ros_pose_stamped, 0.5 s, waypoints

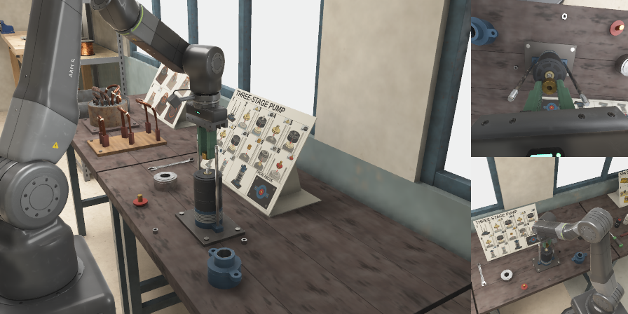R 494 155 210, 0 0 -100, -16 99 0, 24. Base. Camera 32 -769 606, 47 80 -37, 86 -51 0
pose: {position: {x: 0.4937, y: 0.1546, z: 0.2103}, orientation: {x: 0.082, y: -0.997, z: 0.001, w: 0.001}}
gripper: {position: 0.0243}
base: {forward: 0.0000, left: 0.0000, turn_left: 0.000}

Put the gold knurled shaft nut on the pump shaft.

pose: {position: {x: 0.4939, y: 0.1544, z: 0.1882}, orientation: {x: 0.082, y: -0.997, z: 0.001, w: 0.001}}
gripper: {position: 0.0000}
base: {forward: 0.0000, left: -0.0001, turn_left: 0.000}
